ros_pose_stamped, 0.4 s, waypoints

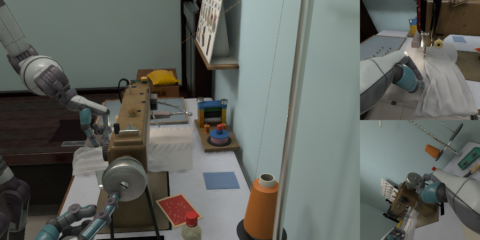R 532 -466 124, -2 100 8, 100 2 2, 0, tips 44 96 117, 47 135 149, 7 50 81. L 449 9 19, 18 -46 -87, -87 -49 8, 0, tips 23 -46 153, 25 -68 154, 9 -54 91. Base. Camera 751 -984 547, -3 91 -41, 100 3 -2
right_pose: {position: {x: 0.5318, y: -0.4656, z: 0.1235}, orientation: {x: -0.469, y: -0.491, z: -0.518, w: 0.520}}
right_gripper: {position: 0.0000}
right_thumb: {thumb_x: 0.0439, thumb_y: 0.0955, thumb_z: 0.1169}
right_index: {index_x: 0.0466, index_y: 0.1353, index_z: 0.1495}
right_middle: {middle_x: 0.0071, middle_y: 0.0501, middle_z: 0.0806}
left_pose: {position: {x: 0.4491, y: 0.0088, z: 0.0187}, orientation: {x: 0.841, y: -0.476, z: 0.198, w: 0.162}}
left_gripper: {position: 0.0000}
left_thumb: {thumb_x: 0.0226, thumb_y: -0.0464, thumb_z: 0.1530}
left_index: {index_x: 0.0248, index_y: -0.0677, index_z: 0.1539}
left_middle: {middle_x: 0.0087, middle_y: -0.0541, middle_z: 0.0910}
base: {forward: 0.0000, left: 0.0000, turn_left: 0.000}

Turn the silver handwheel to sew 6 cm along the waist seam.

right_pose: {position: {x: 0.5773, y: -0.4494, z: 0.1628}, orientation: {x: -0.466, y: -0.509, z: -0.489, w: 0.533}}
right_gripper: {position: 0.0005}
right_thumb: {thumb_x: 0.0439, thumb_y: 0.0955, thumb_z: 0.1168}
right_index: {index_x: 0.0359, index_y: 0.1152, index_z: 0.1558}
right_middle: {middle_x: 0.0071, middle_y: 0.0502, middle_z: 0.0806}
left_pose: {position: {x: 0.4497, y: 0.0096, z: 0.0145}, orientation: {x: 0.842, y: -0.477, z: 0.194, w: 0.162}}
left_thumb: {thumb_x: 0.0214, thumb_y: -0.0458, thumb_z: 0.1529}
left_index: {index_x: 0.0241, index_y: -0.0700, index_z: 0.1546}
left_middle: {middle_x: 0.0087, middle_y: -0.0541, middle_z: 0.0911}
base: {forward: -0.0001, left: -0.0001, turn_left: 0.000}
